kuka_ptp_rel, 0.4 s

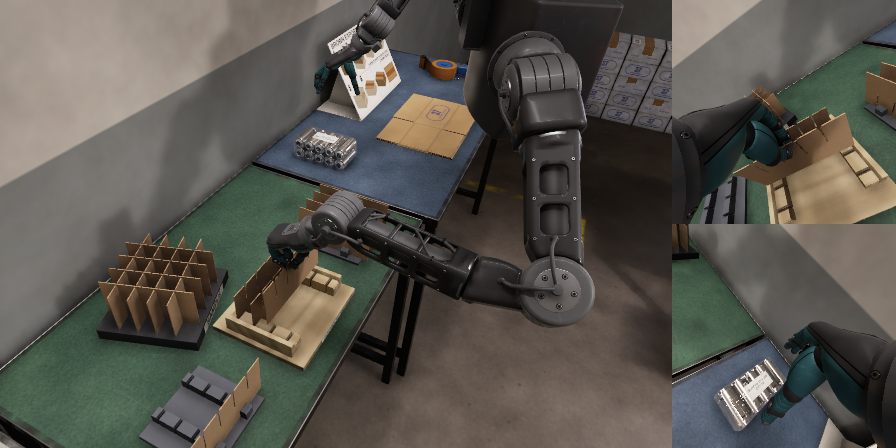R joints 1 118 -38 138 26 -28 89, 374 -390 1047, 0 0 -100, 100 0 0, 96, tips 15 -12 123, 21 106 124, 4 106 125, -13 107 122. L joints -10 53 -9 121 50 -53 7, 447 277 967, 2 -10 -99, -91 41 -6, 0, tips 15 -40 124, 24 -52 126, 6 -53 125, -10 -42 56. Torso joints 480. Camera 353 1003 1678, 0 -77 -64, -100 -3 3

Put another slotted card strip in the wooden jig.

L: PTP_REL {A1 -1.05, A2 -2.01, A3 -0.69, A4 -2.56, A5 -0.99, A6 2.68, A7 0.33}
